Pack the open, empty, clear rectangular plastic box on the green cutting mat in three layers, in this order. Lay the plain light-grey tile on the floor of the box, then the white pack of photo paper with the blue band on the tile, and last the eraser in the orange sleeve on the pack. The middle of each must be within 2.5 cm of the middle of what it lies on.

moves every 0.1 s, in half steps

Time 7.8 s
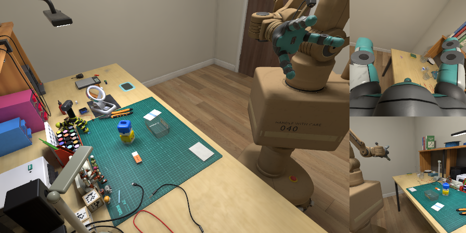C536 R586542371527507404404502473133t500420620i569540620m431540620e644470436

hold
R498500501506498506500t500504500i497498500m503498500
R496504500514494518500t500507500i494497500m506497500
R487514500522490529500t500510500i491495500m509495500
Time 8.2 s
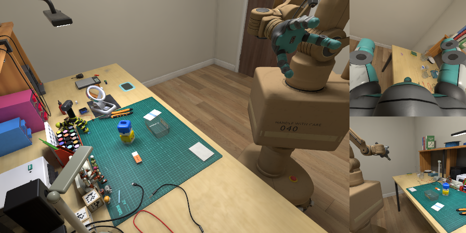C536 R585543371529516406405495470130t500425620i565538620m435537620e647470437

R473528501530484536500t500511499i491495499m509495499
R462542505533480541500t500511499i491495499m509495499
R457548505534476543500t500511499i491495499m509495499
R456550503534474543500t500511500i491495500m509495500
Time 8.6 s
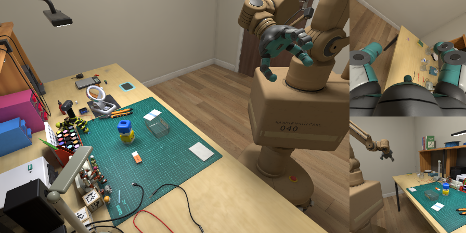C536 R577552371533548419416476452105t500438619i554531619m446531619e644470437

R455552501532472542500t500511500i490494500m510494500
R453554500531470540500t500512500i490494500m510494500
R449556502532470539500t500505500i496498500m504498500
R448556505532468539500t500507499i491495499m509495499
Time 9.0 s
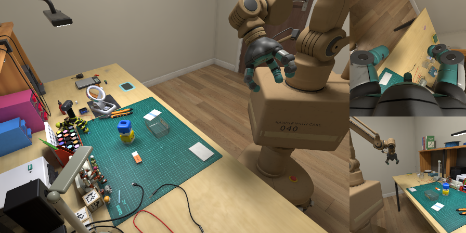C536 R566565372531574441439467428084t500449619i546526620m454526620e634470434

R453554505531464538500t500501500i499499500m501499500
R454554504532462535500t500504500i496498500m504498500
R454554504534462534500t500506500i493496499m507496499
R454554504533460532500t500513497i484491495m516491495
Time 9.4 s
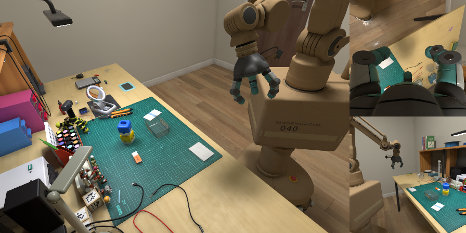C536 R555577373522592469472476407072t500454619i540523619m460523619e624471429

R454554504533458532500t500501500i498499500m502499500
R452554503532458530500t500497501i503502501m497502501
R448554500533458528500
R450554500535458527500
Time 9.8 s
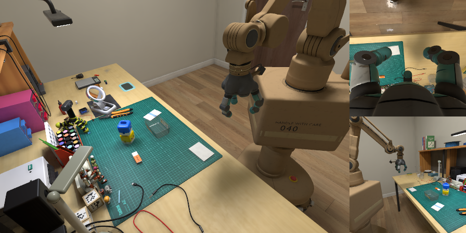C536 R544589374507600498508497400071t500454620i539523619m461523619e613474420

R454556502536458526500
R454558502537456523500t500499500
R450560500538458520500
R450564500538458520500
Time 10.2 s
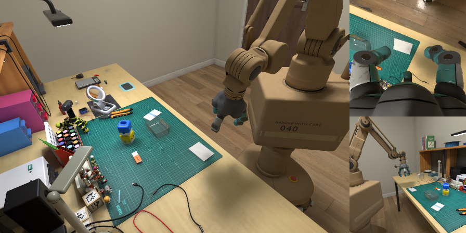C536 R533602374486596524537528412074t500453620i541523619m459523619e602481408

R454566502538458520500
R459562504534466516500
R463554504526476511500
R474546502516486505500
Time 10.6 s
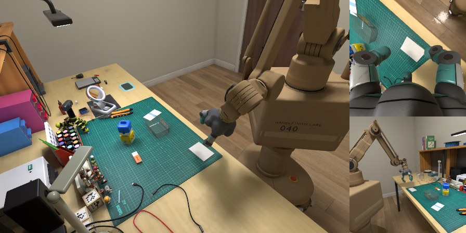C536 R524615375469586540552550431074t500452620i541523619m459523619e591493396

R487538500
R494524501501500502500
hold
hold
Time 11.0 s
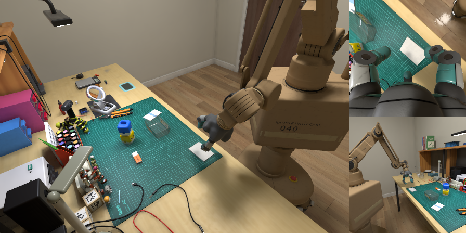C536 R523620375468585541552552432074t500452620i541523619m459523619e587498392

hold
hold
R492520493
R484540488
R484550488
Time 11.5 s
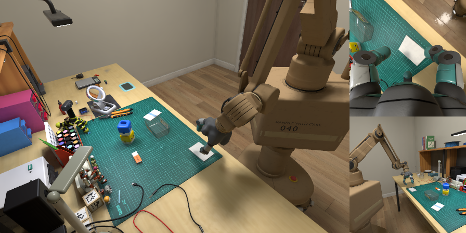C536 R521624373468586541552552432074t500452620i541523619m459523619e585501390

R490548494
R495538496
R499526498
R500514500
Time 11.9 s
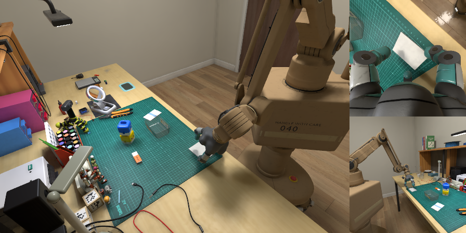C536 R519632372468585541552552432074t500452620i541523619m459523619e580509387

hold
hold
hold
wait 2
R500504500
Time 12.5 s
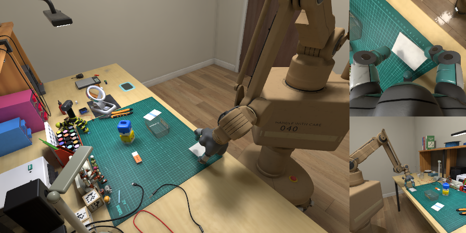C536 R519633372468586541552552432074t500452620i541523619m459523619e580509387

R500508500
R500510500
R500510500
R501510502
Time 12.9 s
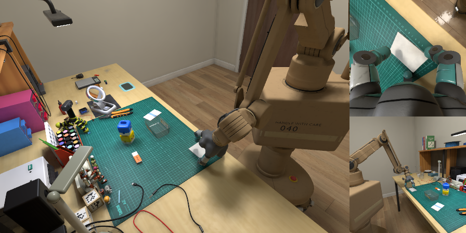C536 R519636372468586541552552432074t500452620i541523619m459523619e579511386

R501508502
R500500500
hold
hold
Ri501501501
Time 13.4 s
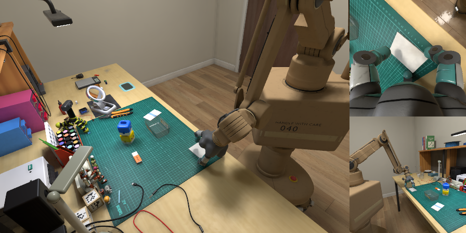C536 R519636372468586541552552432073t500452620i540523620m459523619e579511386

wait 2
Rt500501500i499500500m501500500
R499504503t500505500i496498500m504498500
Rt500508500i493496500m507496500
R501506502t500511500i491495500m509495500
Rt500507500i495497500m506497500
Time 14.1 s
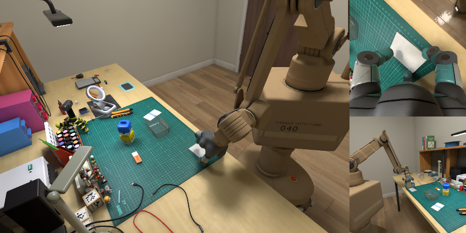C536 R520636372468586541552552432064t500458620i536521619m463521619e579511386

Rt500505498i494496498m506497498
Rt500510496i485492494m515491494
R498502501t500515493i478488489m522487489
Ri477487488m523487488
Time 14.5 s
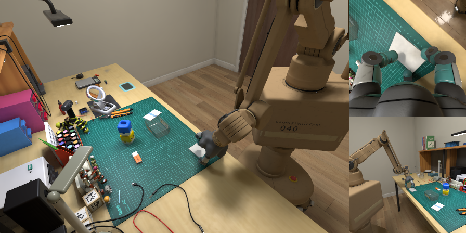C536 R520636372468586541552552432053t500470616i535520620m464521620e579511386

hold
Rt500502499i477487487
hold
R498504501500500500500t500499501
hold
R498502501
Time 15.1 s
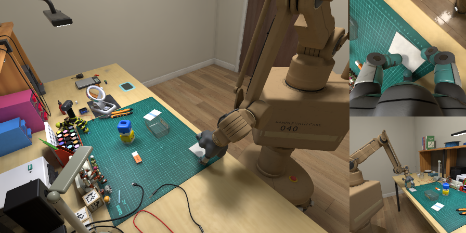C536 R520636372469586541553551432049t500477614i535520620m465520620e579511386

R499492503
R497480504
R489462508499502498500
R477446517500504496500i478487488
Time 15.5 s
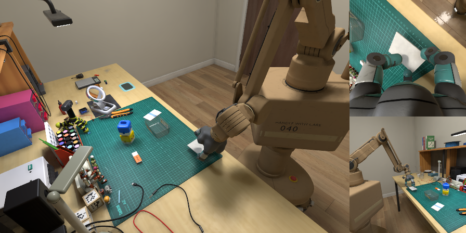C536 R518630374470586541552551431049t500477614i534520620m464521620e580508388

R461444532497504490500m522487488
R445448545494506485500
R434454555491506482500i479488488
R432460559486506482500t500499500m521488489
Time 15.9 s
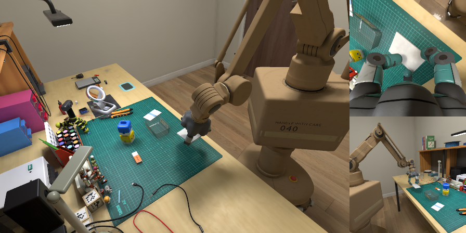C536 R505619384483591537555540427049t500477614i534520620m465520620e579501399

R431468562483506484500
R432476564480506484500
R432480564478506484500
R429482563475504486500m521488489
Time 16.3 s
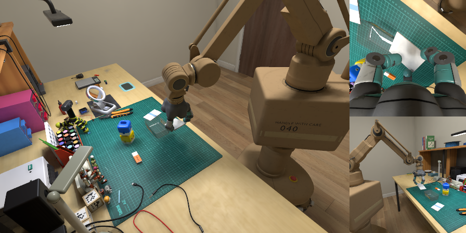C536 R490614398496597522555521419049t500476614i534520620m465520620e573501411

R427486559472504490500
R426488557473504492500i479488488
R432494555474504494500
R440502550476504497500
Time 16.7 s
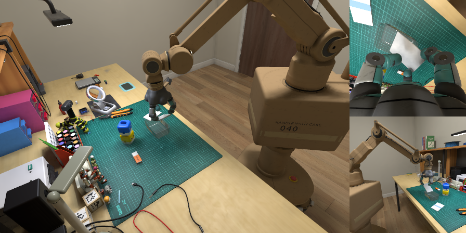C536 R474612410503600502553500415049t500476614i534520620m465520620e565507422

R456510537484502500500
R472516524
R486512512
hold
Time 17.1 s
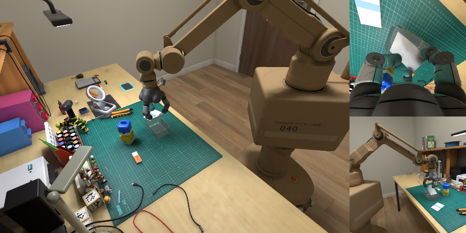C536 R469615414503600497553496415049t500476614i534520620m465520620e561512426

R500500500
hold
hold
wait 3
R501516497
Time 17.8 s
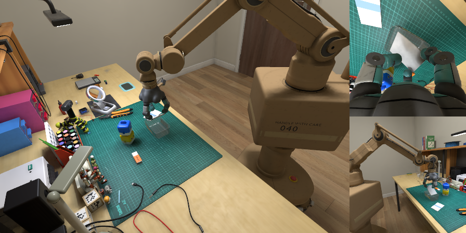C536 R469615414503600497553496415049t500476614i534520620m465520620e561512426

R500532496
R498540496
R497542499
R498534501
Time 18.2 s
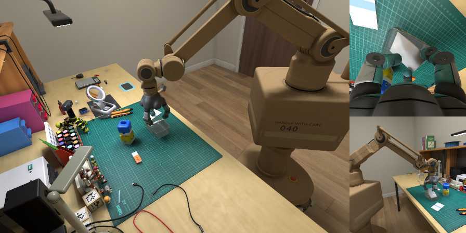C536 R468623414503600497553496415049t500476614i534520620m465520620e558518426

R498524501
R499516503
R501510502
hold
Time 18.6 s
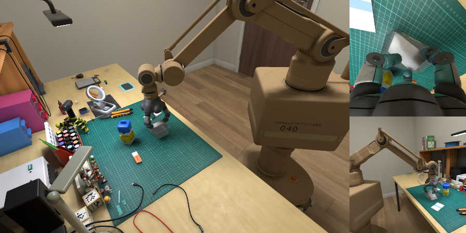C536 R468628414503600497553496415049t500476614i534520620m465520620e556520426

hold
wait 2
R500498500t500495502i485491492m515491492
R498496501t500485505i497498498m504498498
Rt500479505i505503499m496502499
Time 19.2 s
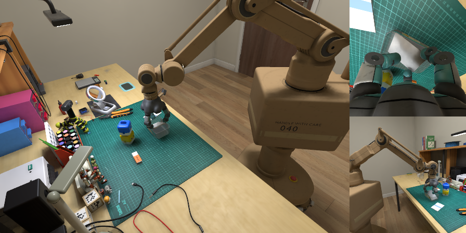C536 R468628414503600497553496415051t500474615i534520620m465520620e556520426

Rt500482504i507504499m494503499
Ri507504500m494504500
Ri504502500m496502500
hold
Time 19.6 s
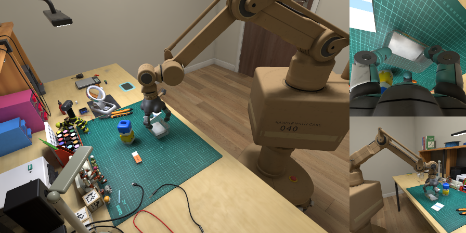C536 R468627414503600497553496415072t500454619i540523620m460523619e556520426

R501494502497502499500t500502500i498499500m501499500
R502478504496508500500i497498500m503498500
R500464509495516503500t500506499i492495498m508495498
R499466519488534504500t500501500i499499500m502499500
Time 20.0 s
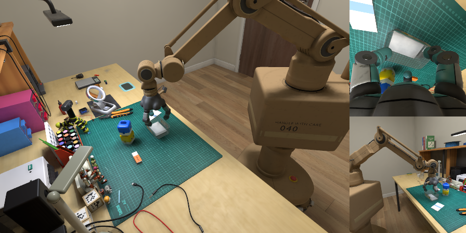C536 R468623415502600494548494412067t500456619i538522619m462522619e558517427

R497478529481554503500
R496490536478564501500
R496494539477566499500
R496498539477564499500
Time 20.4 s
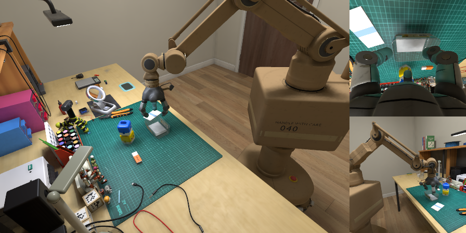C536 R467620421496598481511482402066t500456619i538522619m463521619e560513434

R496500539476564497500
R496502539477564494500
R495502537476564493500
R495504537475564491500
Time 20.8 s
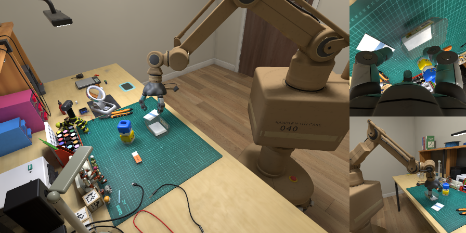C536 R466620429487594468463465414067t500456619i538522620m463522619e560512441

R496504536474564489500
R495506537473564487500
R493506538473562487500
R493510538472562486500
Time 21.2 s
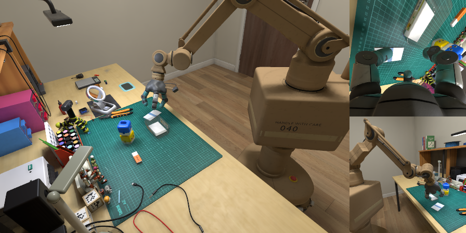C536 R465622439475587458422456456067t500456619i538522620m462522619e560514448

R495512537471564484500
R496516536472564481500
R496522536474560480500
R497528529478548484500
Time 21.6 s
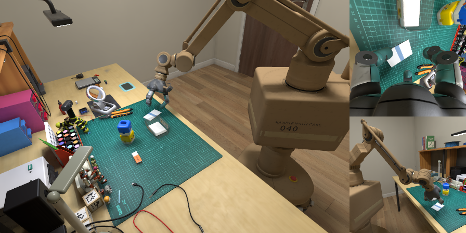C536 R464625446466582454407463501067t500456619i538522620m463522619e560517453

R500532521484536488500
R501532511492520493500
R500528504
R500518500
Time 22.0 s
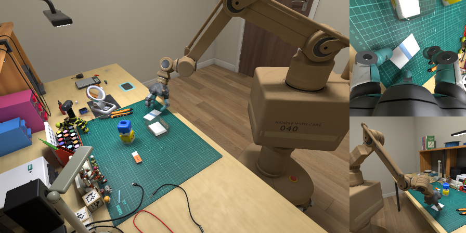C536 R464632449462580454408471526067t500456619i538522620m463522619e558522455

hold
hold
hold
R500500500
R497504499502498499500
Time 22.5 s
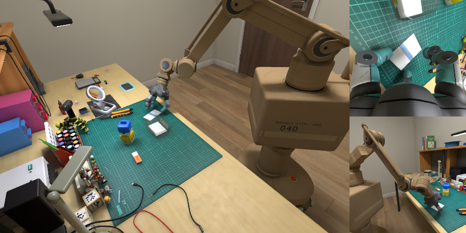C536 R464634449462580454408471526067t500456619i538522620m462522619e557523455

R497508499
R497510499
R499510498
R502510499
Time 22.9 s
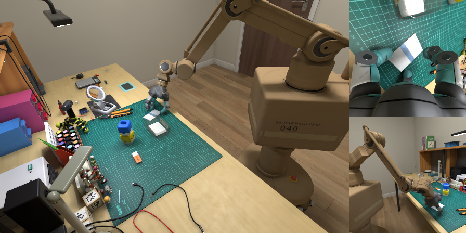C536 R463636449463581455407471525067t500456619i538522620m463522619e556525455

R502506499
R498498501
hold
hold
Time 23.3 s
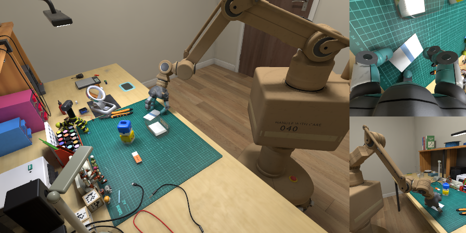C536 R463636449463581454407472525067t500456619i538522620m463522619e556525455

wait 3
R500502500t500503500i497498500m502499500
R500506500t500506500i494497500m505497500
R500506500t500509500i492495500m508495500
R500506500t500511500i490494500m510494500
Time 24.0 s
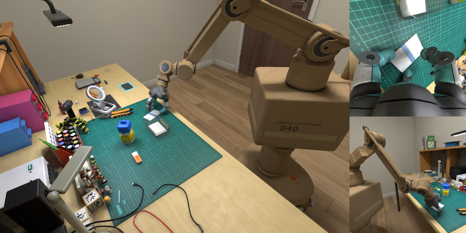C536 R463636449463581454407472525055t500463619i533519620m467519619e556525455

Rt500501500i497498499m503498499
Rt500506498i490494496m510494496
Rt500511494i485491491m517490490
R499504498t500515492i482490488m521488487
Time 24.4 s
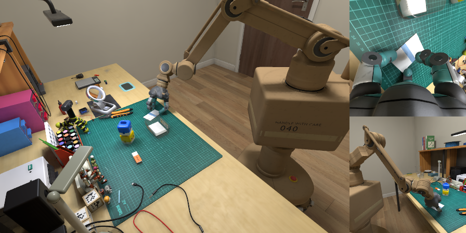C536 R463636449463581455407472525046t500465619i524514617m468518620e556525455

Ri487493491
Rt500515493i494497496
R499500498i500500501
R499488498
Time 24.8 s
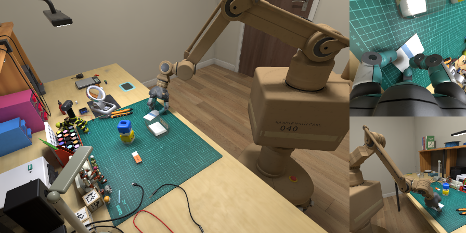C536 R463636449463581455407471525037t500465619i513508610m468518620e556525455

R501470497
R502448492
R502432483501496502500
R503434471509480504500
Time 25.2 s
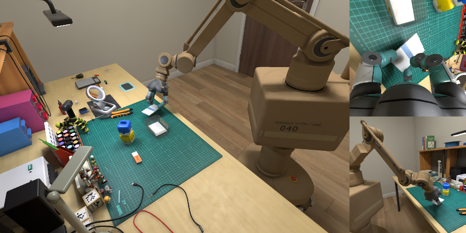C536 R463624446464581455407470521038t500465619i514508611m468518620e560517453

R506446465517462507500
R505462463522454507500
R506472465523450506500
R507476467524448503500
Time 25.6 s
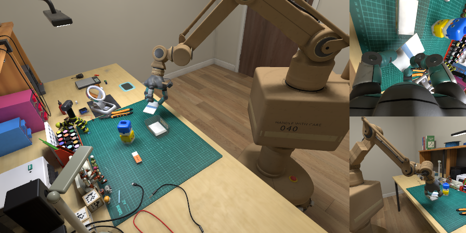C536 R465616439476588458408466482038t500465619i514508611m468518620e562511448

R507478467526450502500
R507482467525450500500
R506486465526450498500
R504488466526452498500
